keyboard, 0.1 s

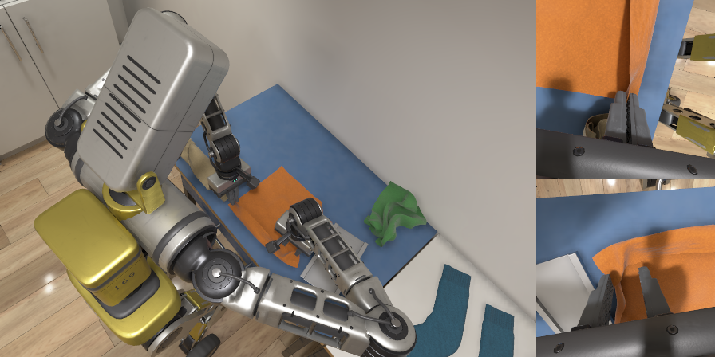R 169 930 359, 3 100 2, -77 1 64, 32. L 4 951 505, 13 98 -16, -77 0 -64, 2. Base. Camera 1789, 9 85 52, 99 -11 0

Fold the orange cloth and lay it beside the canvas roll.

R> d5 r13 w6 L> z3
